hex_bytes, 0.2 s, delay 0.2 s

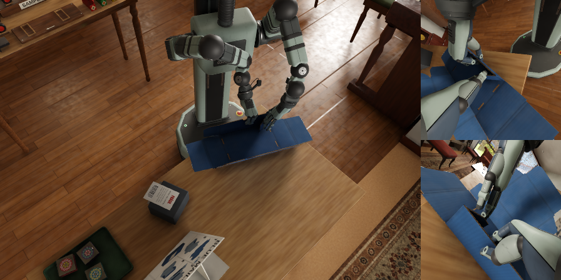R 194 1185 863, 3 100 -8, 34 -9 -94, 0, tips 13 31 104, 18 40 105, 3 40 105, -10 39 102. L 330 1155 862, 45 88 14, 84 -47 26, 25, tips 46 -87 63, 22 -120 82, 3 -129 85, -15 -121 84. Base. Camera 2017, 1 84 54, 100 -1 0

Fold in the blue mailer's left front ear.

800800800800800800FFF8008008008008008008008008008008008008017FA801800800800B0A8008008008008008008008008007FF7F47ED800800800
